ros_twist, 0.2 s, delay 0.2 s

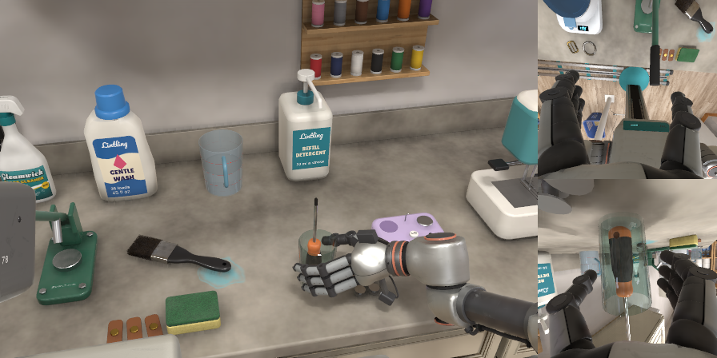R 516 -416 982, 56 72 -40, -79 61 0, 91, tips 0 -55 145, 23 54 147, 0 54 146, -23 54 146. L 465 134 1319, 0 0 -100, 0 -100 0, 126, tips 0 76 145, 23 -74 147, 0 -74 147, -23 -74 147. Base. Camera -161 -207 1670, 80 -14 -58, -18 -98 -1

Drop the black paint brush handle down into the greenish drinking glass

right_twist: {linear: {x: -0.102, y: -0.120, z: 0.135}, angular: {x: 0.00, y: 0.00, z: 0.00}}
right_gripper: {position: 0.092}
right_thumb: {thumb_x: 0.000, thumb_y: 0.000, thumb_z: 0.000}
right_index: {index_x: 0.000, index_y: 0.000, index_z: 0.000}
right_middle: {middle_x: 0.000, middle_y: 0.000, middle_z: 0.000}
right_ring: {ring_x: 0.000, ring_y: 0.000, ring_z: 0.000}
left_twist: {linear: {x: 0.000, y: 0.000, z: 0.000}, angular: {x: 0.00, y: 0.00, z: 0.00}}
left_gripper: {position: 0.126}
left_thumb: {thumb_x: 0.000, thumb_y: 0.000, thumb_z: 0.000}
left_index: {index_x: 0.000, index_y: 0.000, index_z: 0.000}
left_middle: {middle_x: 0.000, middle_y: 0.000, middle_z: 0.000}
left_ring: {ring_x: 0.000, ring_y: 0.000, ring_z: 0.000}
cmd_vel: {linear: {x: 0.000, y: 0.000}, angular: {z: 0.00}}
